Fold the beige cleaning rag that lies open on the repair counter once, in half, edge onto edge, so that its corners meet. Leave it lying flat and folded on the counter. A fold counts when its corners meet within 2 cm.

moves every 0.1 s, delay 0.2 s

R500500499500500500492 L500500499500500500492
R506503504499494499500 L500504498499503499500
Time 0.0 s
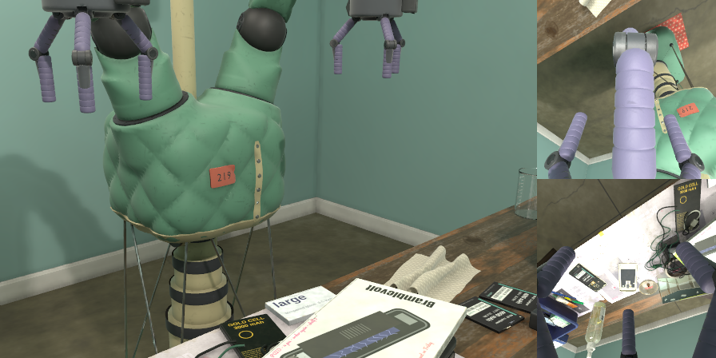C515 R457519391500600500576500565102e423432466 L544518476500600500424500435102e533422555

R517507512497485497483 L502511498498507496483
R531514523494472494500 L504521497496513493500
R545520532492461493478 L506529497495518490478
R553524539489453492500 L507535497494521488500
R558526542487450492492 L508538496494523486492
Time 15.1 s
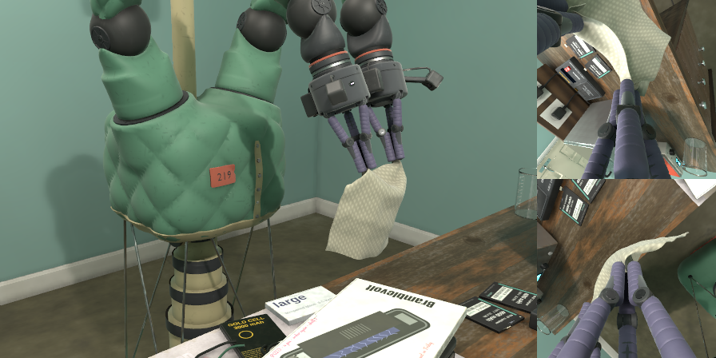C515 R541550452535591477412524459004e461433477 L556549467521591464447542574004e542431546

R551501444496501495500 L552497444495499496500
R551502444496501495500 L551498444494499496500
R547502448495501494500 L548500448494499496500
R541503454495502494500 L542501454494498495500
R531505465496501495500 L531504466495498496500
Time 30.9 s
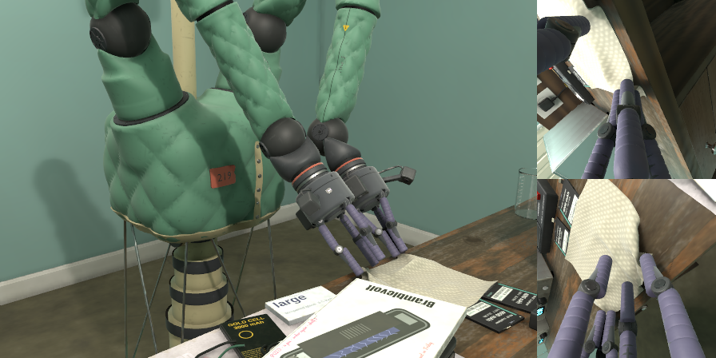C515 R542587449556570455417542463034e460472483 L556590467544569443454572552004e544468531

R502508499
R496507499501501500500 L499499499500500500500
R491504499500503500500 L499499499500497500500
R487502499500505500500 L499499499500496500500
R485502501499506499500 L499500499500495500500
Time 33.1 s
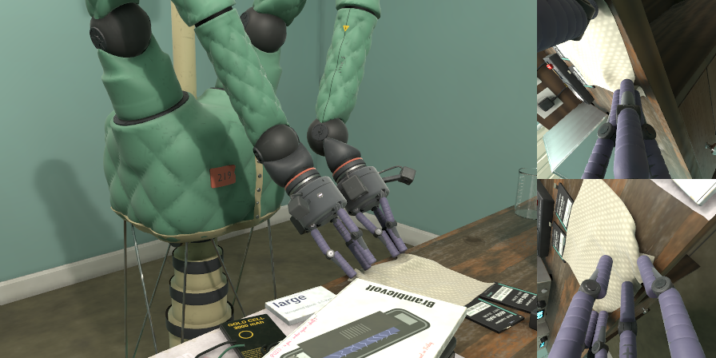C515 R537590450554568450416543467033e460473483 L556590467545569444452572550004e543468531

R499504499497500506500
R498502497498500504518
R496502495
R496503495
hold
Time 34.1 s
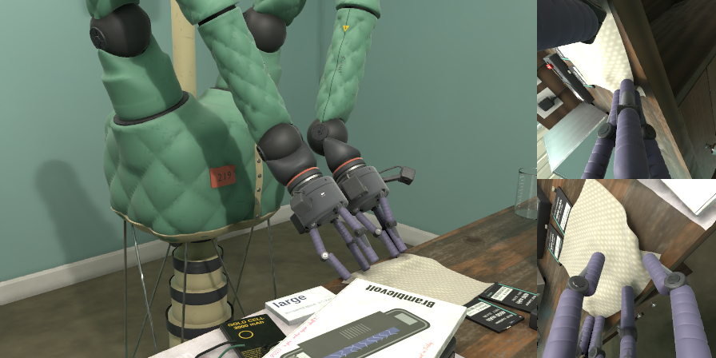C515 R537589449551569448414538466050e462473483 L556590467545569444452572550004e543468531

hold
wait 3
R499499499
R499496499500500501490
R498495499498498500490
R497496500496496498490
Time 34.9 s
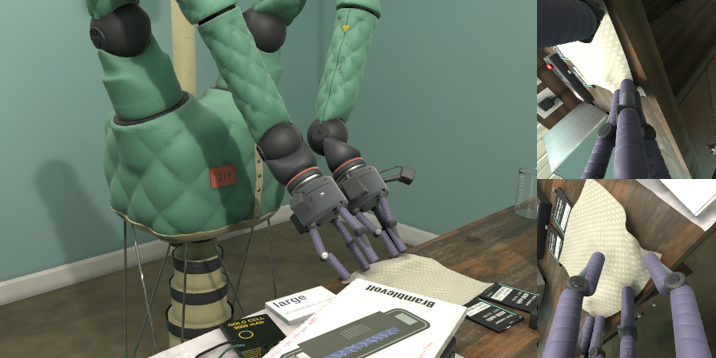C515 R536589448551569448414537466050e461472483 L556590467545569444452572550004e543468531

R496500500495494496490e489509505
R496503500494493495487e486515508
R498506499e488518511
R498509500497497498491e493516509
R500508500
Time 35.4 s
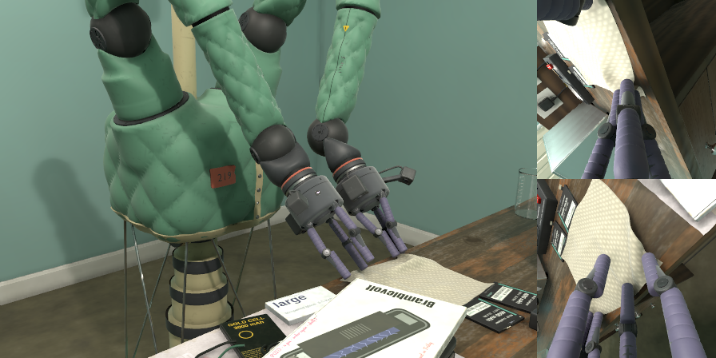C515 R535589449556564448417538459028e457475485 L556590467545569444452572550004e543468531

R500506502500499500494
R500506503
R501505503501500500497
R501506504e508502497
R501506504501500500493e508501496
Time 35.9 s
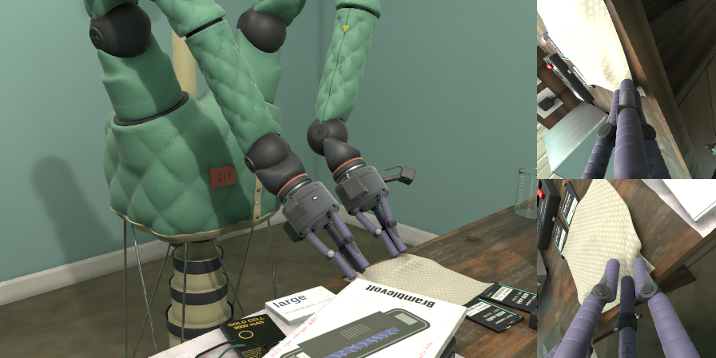C515 R536591449558562447419539456013e457478486 L556590467545569444453572550004e543468531

R502507505501500501493e511501495
R502506505e510500496
R502506506501500501495
R501506505
hold
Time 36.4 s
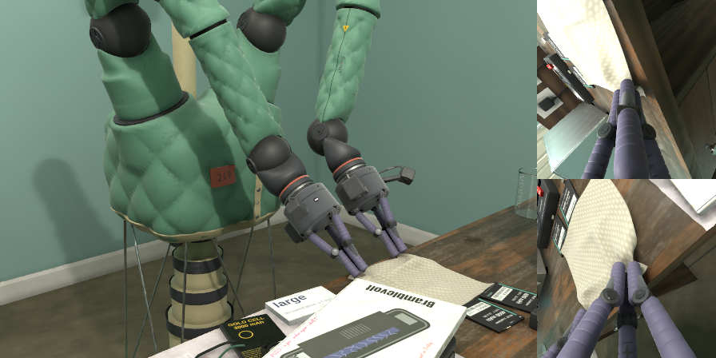C515 R537591450558562447419538456004e459477485 L556590467545569444453572550004e543468531

hold
hold
hold
hold
hold
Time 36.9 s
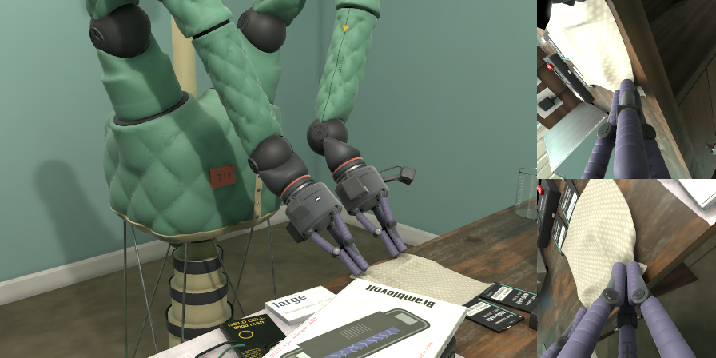C515 R537591451558562447419539457003e460477485 L556590467545569444453572550004e543468531

hold
hold
hold
hold
hold
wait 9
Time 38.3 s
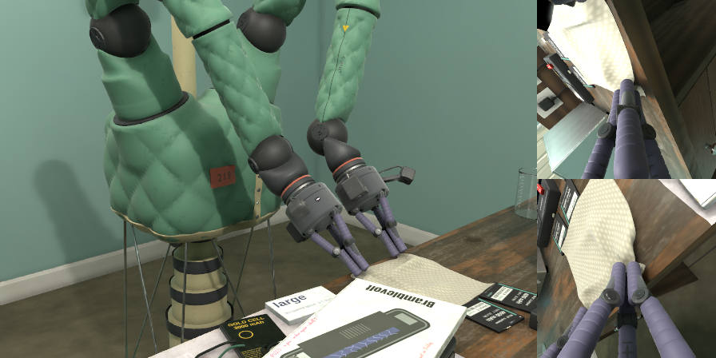C515 R537591451558562447419539456003e460477485 L556590467545569444453572550004e543468531

hold
hold
hold
hold
hold
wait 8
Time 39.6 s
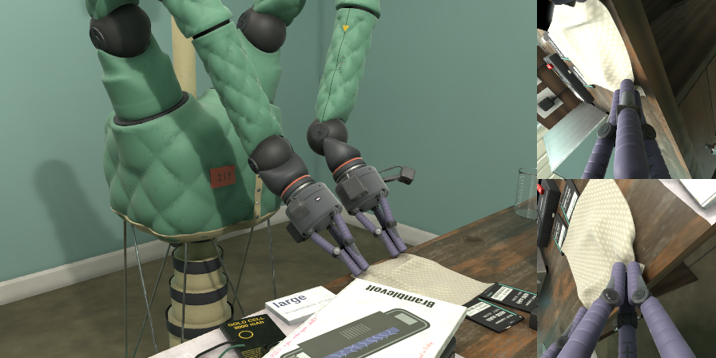C515 R537591451558562447419539456003e460477485 L556590467545569444453572550004e543468531

hold
R499502502504503502500e508495498 L500499498501501500500
R499499502507507503500 L500497498501503500500
R499495501509510504500e513482498 L500496498502504501500
R500489500510511505500e513477499 L500493499502505501500
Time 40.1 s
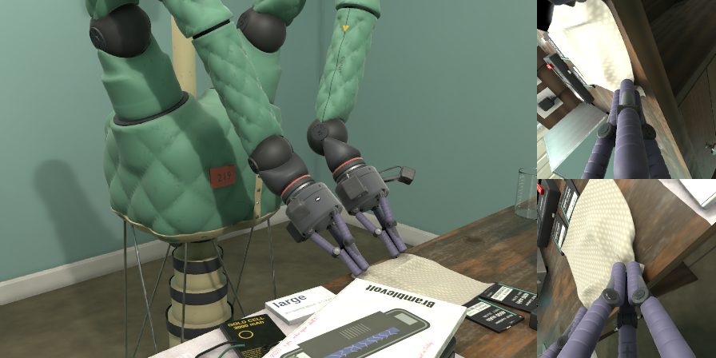C515 R537591451557563447418539458003e461476484 L556590467545569444453572551004e544468531

R500476499511509507500 L500481499505504504500
R500461499512506509500 L500465499508503506500
R498449501513502511500 L499451501512501509500
R497441504514500512500 L496443503515501511500
R495440507515499511500 L493441505515501512500
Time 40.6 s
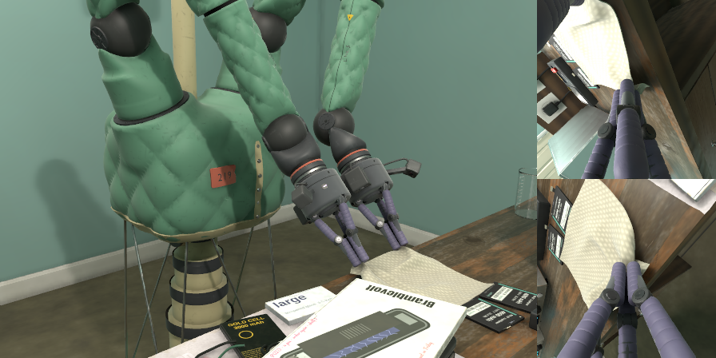C515 R537584451545574450411536473003e463463484 L556584467539574446453567557004e544458535

R494443509514499511500 L491443507514501511500
R492446511513499510500 L489446508512501510500
R490449513511500509500 L487448511511501509500
R489452514509500507500 L486452512509501508500
R489464513507500506500 L487463512507501506500
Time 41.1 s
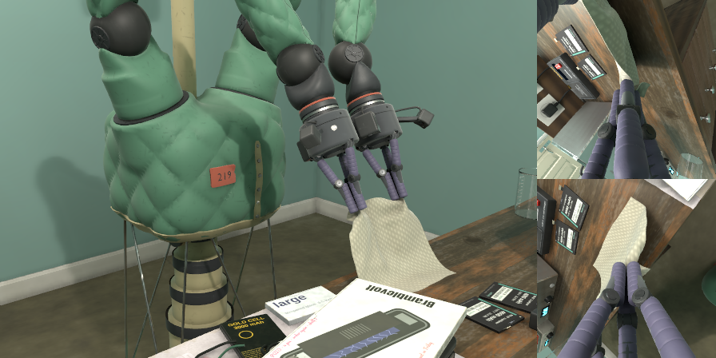C515 R535562454533587464406527478003e460439482 L554562470528587460445549568004e541436544

R491476511505499504500 L489476509505500505500
hold
R497495503 L496496502
R498498500501500501500 L498499500
hold
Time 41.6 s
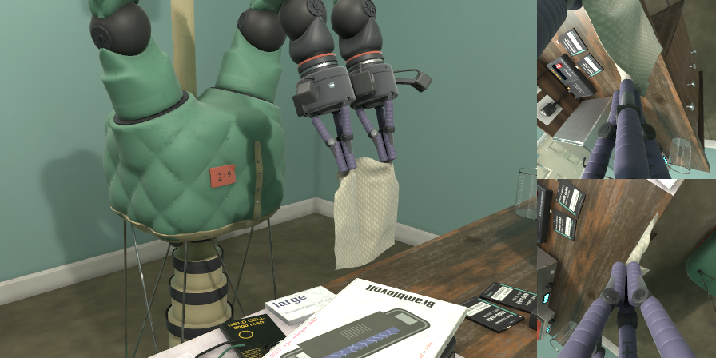C515 R531551459528592472405523479003e456430484 L550550474522592467442539571004e539428549

hold
hold
hold
hold
hold
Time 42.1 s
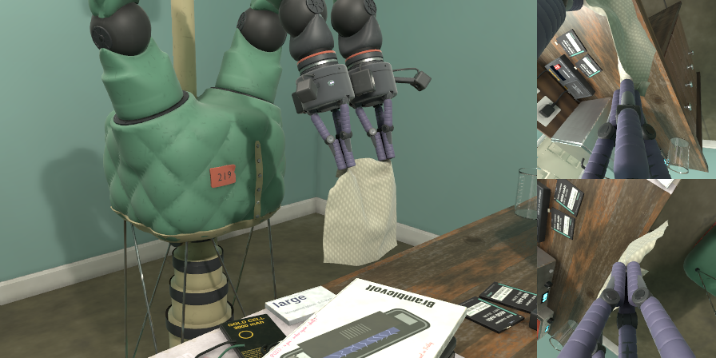C515 R531550459527592472405522480003e456430483 L550550474521592467442539571004e539428549

hold
R500500499
hold
hold
hold
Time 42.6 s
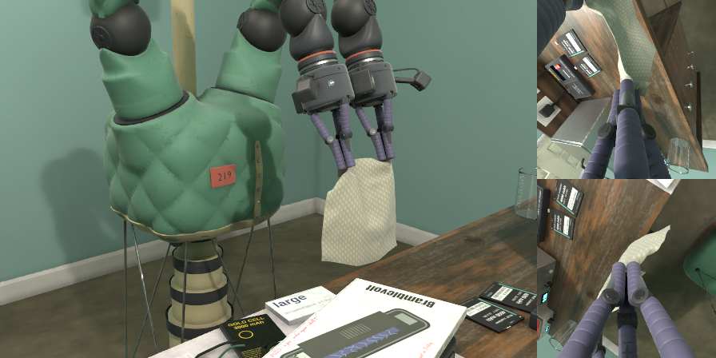C515 R531550459527592472405522480003e456430483 L550550474521592467442539571004e539428549

hold
hold
hold
hold
hold
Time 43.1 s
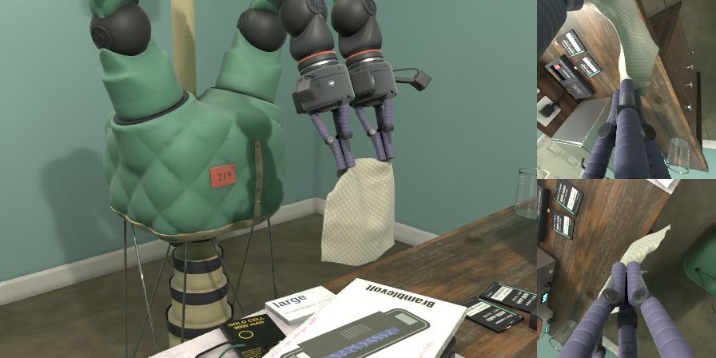C515 R531550459527592472405522480003e456430483 L550550474521592467442539571004e539428549

hold
hold
hold
hold
hold
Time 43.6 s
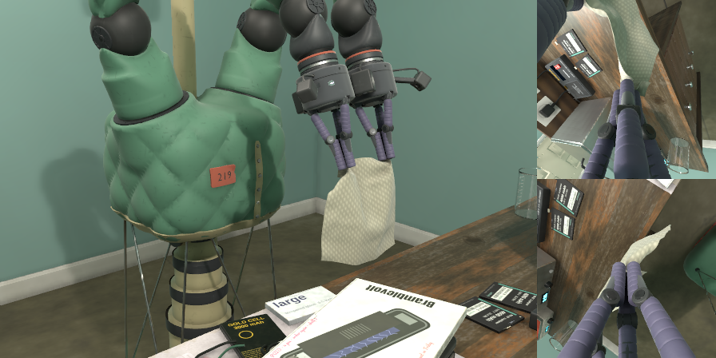C515 R531550459527592472405522480003e456430483 L550550474521592467442539571004e539428549

hold
hold
hold
hold
hold
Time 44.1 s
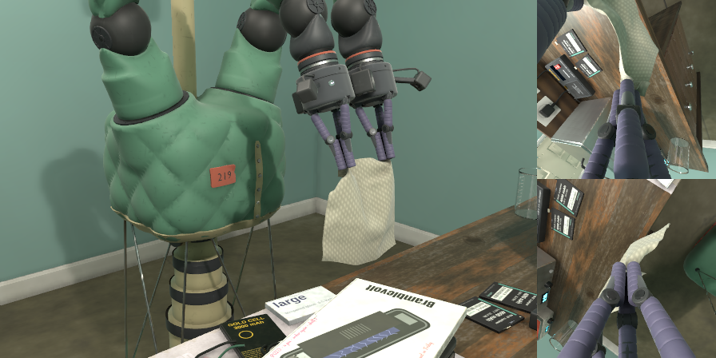C515 R531550459527592472405522480003e456430483 L550550474521592467442539571004e539428549

hold
hold
hold
hold
hold
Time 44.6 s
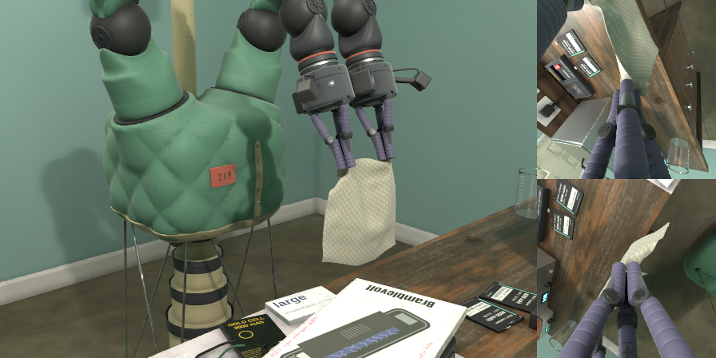C515 R531550459527592472405522480003e456430483 L550550474521592467442539571004e539428549

hold
R506499490499500499500 L507498490500500499500
R513499481 L514498481499500498500
R521502472497500497500 L521501472497500497500
R525507467496500497500 L525507468496500497500
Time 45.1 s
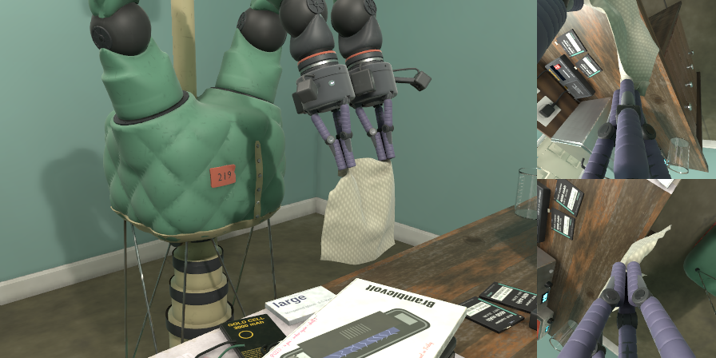C515 R532550458528592471405523479003e457431483 L551550473522592467442540571003e539428548

R528512464495501495500 L528513464494500496500
R529516463493500494500 L529517463493500495500
R529520462493500494500 L529520462493500494500
R528523463492500494500 L528523463492500493500
R525527466493501494500 L526527467493500494500
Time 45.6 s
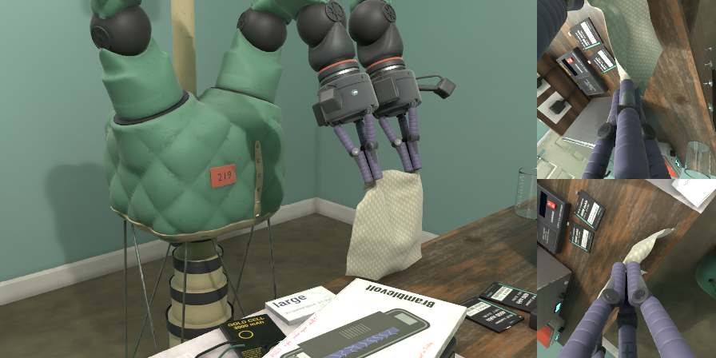C515 R542554445532589466406526478003e464439478 L561554460526588461444546569003e543436540

R522531471494501494500 L522531472493500495500
R515536480495500495500 L515535480495500496500
R508539489496500496500 L508539488496500497500
R499542499498500498500 L499541498498500498500e508531485
R493542507500500500500 L493542507500500500500e507527490
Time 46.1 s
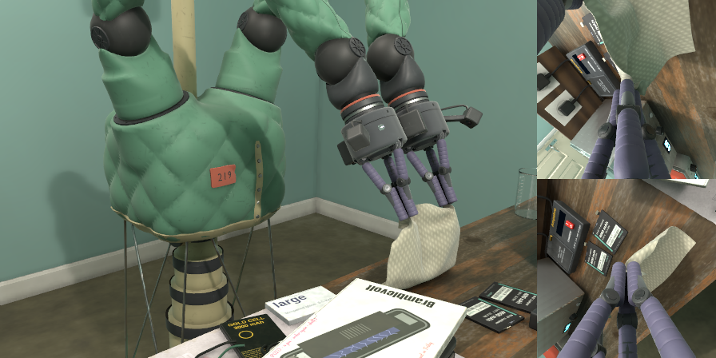C515 R551566434538583459408531477003e470453474 L570566450532583455447555564003e547450532

R487540514502500502500 L487540514502500501500
R485535518503500503500 L485535517503500503500
R487524515 L487525514
R492514509
R496505503501500501500
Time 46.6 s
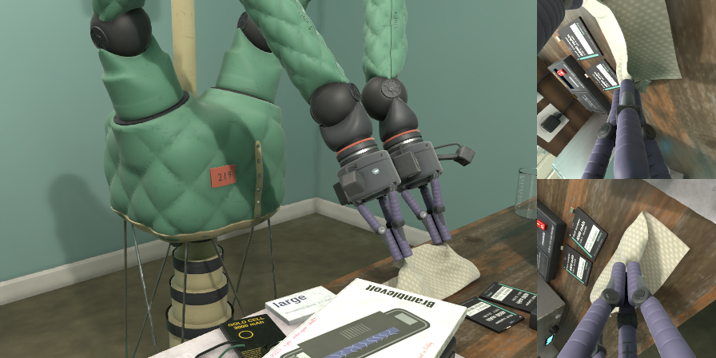C515 R548581437537584460407530477003e472462474 L567581453531584455447554565003e548459529

L498501501501500500500
hold
hold
hold
hold
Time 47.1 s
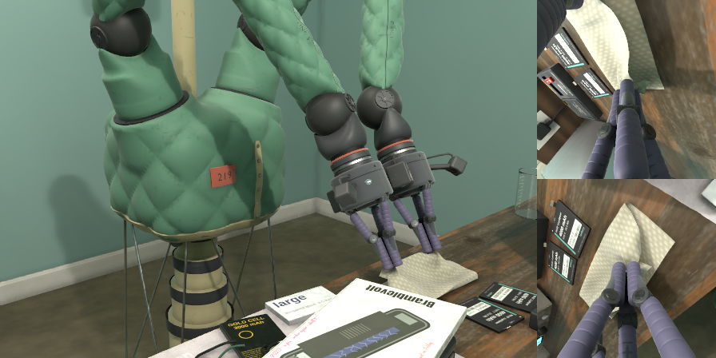C515 R547583439536585461407529477003e472463473 L566583454530585456446553565003e548459529

hold
hold
hold
hold
hold
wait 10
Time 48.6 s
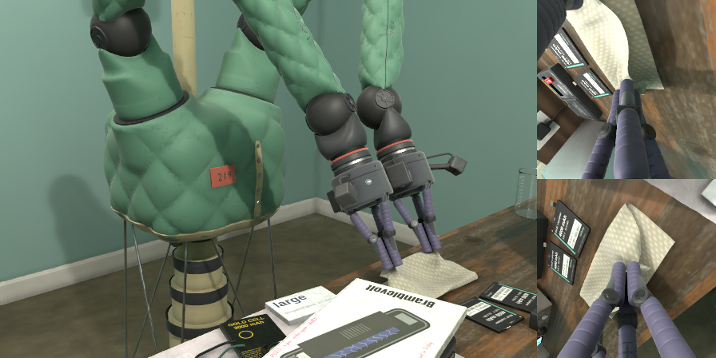C515 R547583439536585461407529477003e472463473 L566583454530585456446553565003e548459529

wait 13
R499501500 L499500499
R499504499501501499500 L499504499499499501500
R498508499501502498500 L498508499499498502500
R498511500502502497500 L496510499498498503500
R498511502503501496500 L495510499497499504500
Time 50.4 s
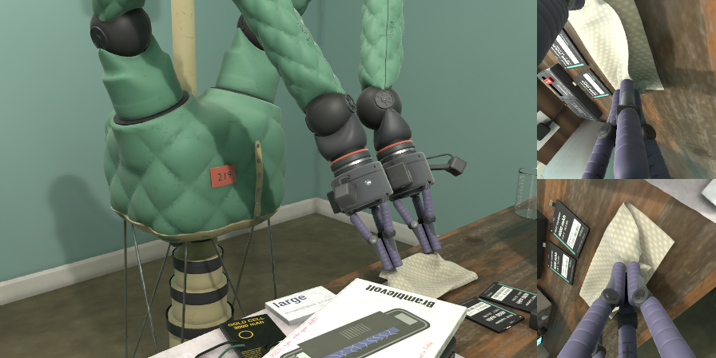C515 R547585439536585461407530479003e472464473 L566585454530585456445553564003e549460528

R500510503504500495500 L494509499496500504500
R501509504504499495500 L494509498496501504500
R502509504504497495500 L494509497496503504500
R503509503503496496500 L496508497497504503500
R501507500501498498500 L499507498499502501500
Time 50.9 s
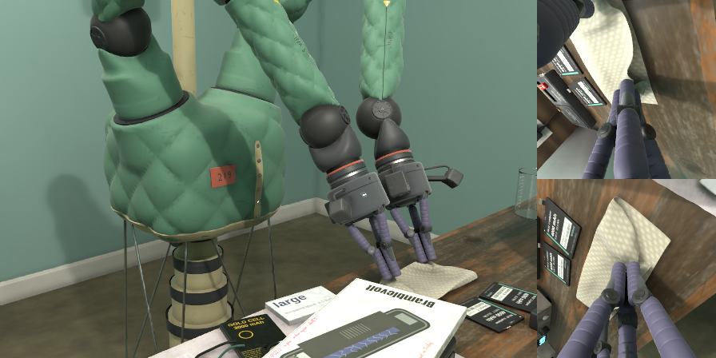C515 R547589440541584465409536480003e471468473 L564588454526584452442553562003e549464529

R499506498500502500500 L502505499500498500500
R498503497 L502503500
hold
L500500500501499499500
hold
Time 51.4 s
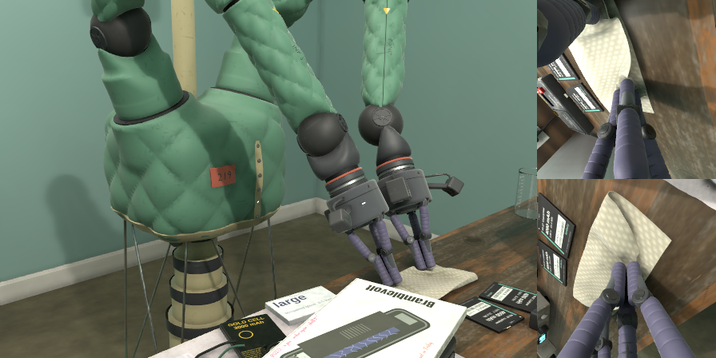C515 R548591440542584465409537480003e471470473 L564591454525584452442553561003e550466529

hold
hold
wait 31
R497502498499501502500 L502501500501501499500
R495503497498502503512 L504502501502501498512
R495503497498502503500 L504503501502501498500
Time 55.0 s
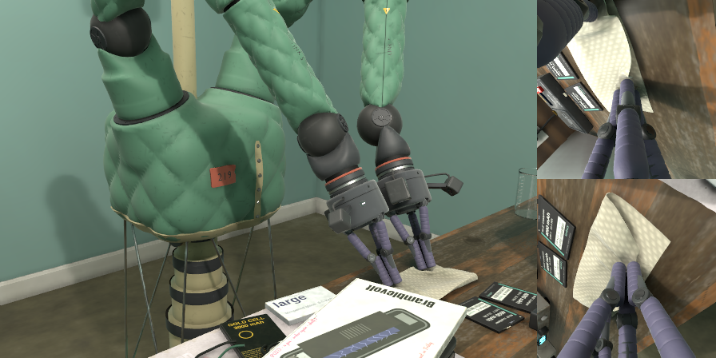C515 R547591440541584465409537480003e471470473 L564591454526584452442553562003e550466529

R496502497 L503502501502501498500
hold
hold
hold
R499502498500500501510 L500501498500500500510
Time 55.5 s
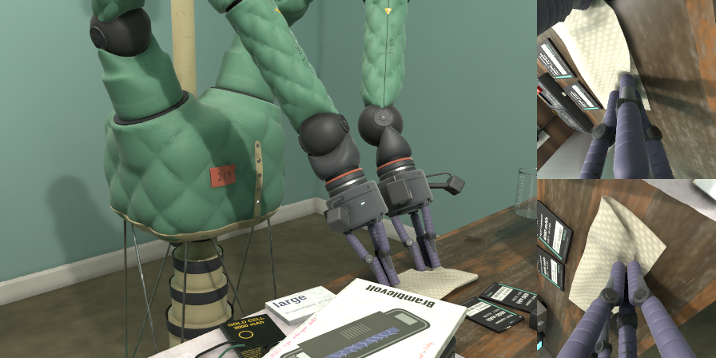C515 R546591439539584463408534481014e472470473 L565591454527584454444553564014e550466528

R498500496 L501499497501500499500
R496500494499500502512 L502499497501500499512
R495499492 L503498497
R494499491 L504499498501500499500
R492500491 L506499500
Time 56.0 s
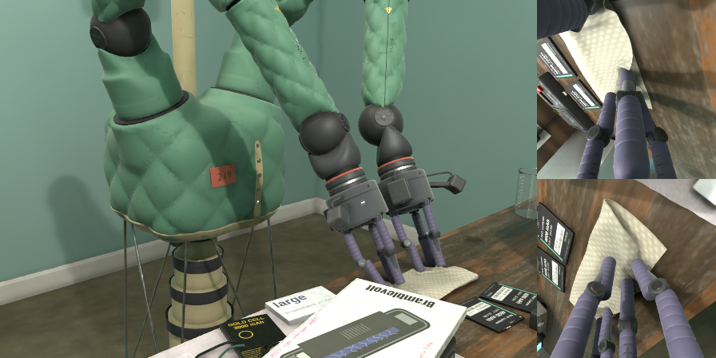C515 R546590438538584462408533481032e472469473 L566590454528584454444553564032e550466528

R492500491 L507499502
R493500493
L503500502
hold
hold
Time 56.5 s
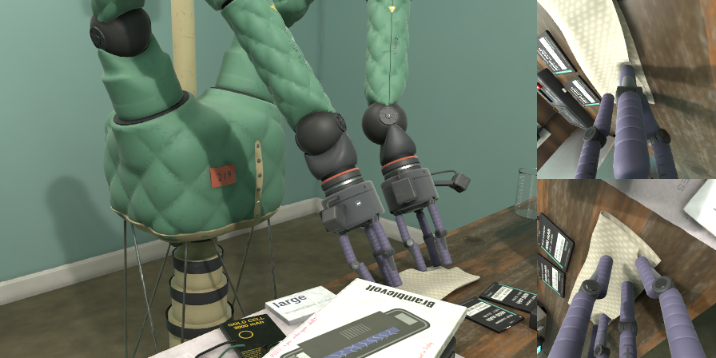C515 R544590436538585462407532481032e470469471 L568590455528584454445553564033e551465529

hold
R499493499499500501500 L500492499501500499500
R498484500498500502500 L499483500502500498500
R496470502497500504500 L497469503503500496500
R492459505496500505500 L494459508504500495500
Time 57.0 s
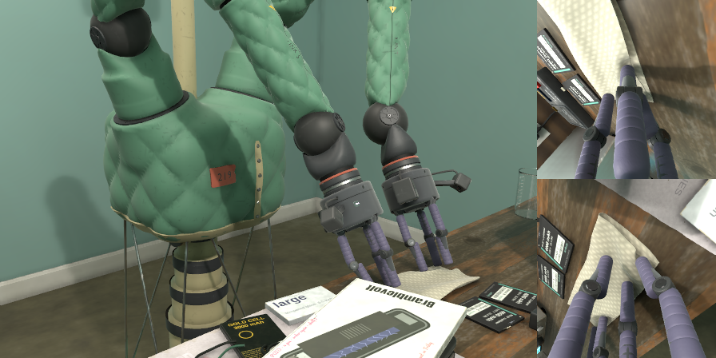C515 R543590435537585462407532481033e470468471 L568590455529584455445553564033e551464529

R484451509 L492451518
R476450512498500503500 L491450525
R478462510 L493462522
R486477506 L496478514501500499500
hold
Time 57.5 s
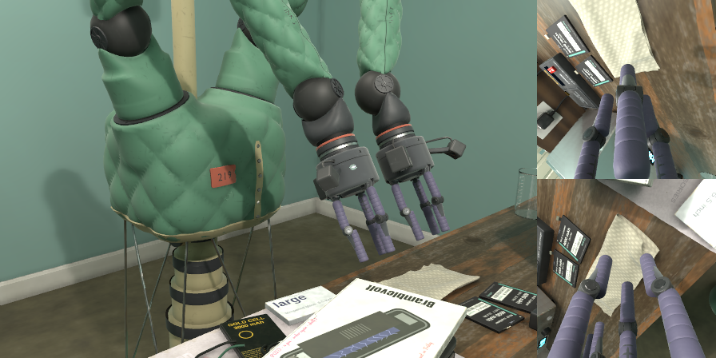C515 R537572439533585458406527479034e464452475 L566572461533584458447554566034e547449536

hold
L500499499
hold
hold
hold
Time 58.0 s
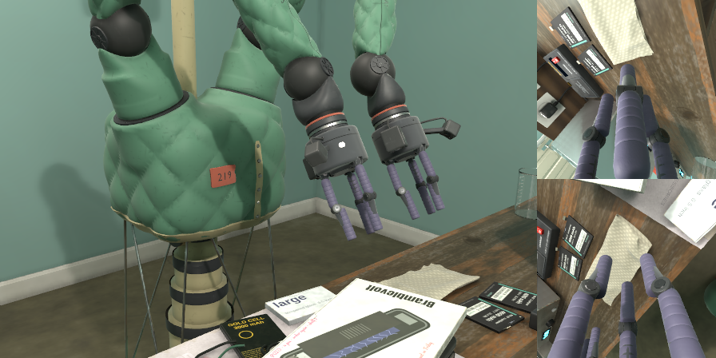C515 R536570439533585458406526479034e463450476 L566570463533585458448553567034e546447537

hold
hold
hold
hold
hold
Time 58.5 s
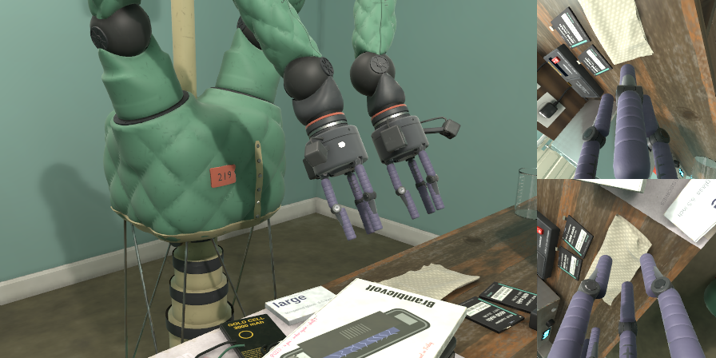C515 R536570439533585458406526479034e463450476 L566570463533585458448553567034e546447537

hold
hold
hold
hold
hold
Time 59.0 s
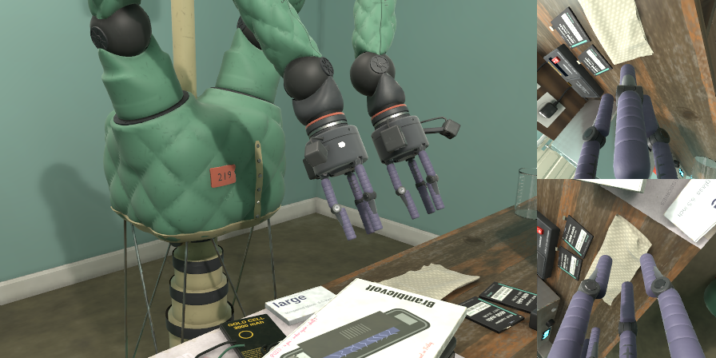C515 R536570439533585458406526479034e463450476 L566570463533585458448553567034e546447537

done
